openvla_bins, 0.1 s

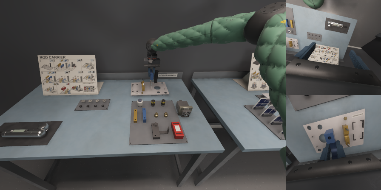R 63 -153 840, 0 79 62, -100 3 -4, 19. L -606 -300 267, 0 79 62, -100 0 0, 110. Base. Head 0 38. Camera 538, 0 -79 -62

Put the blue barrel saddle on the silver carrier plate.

128 131 134 128 128 128 1 128 128 128 128 128 128 255 128 128 128 128 128
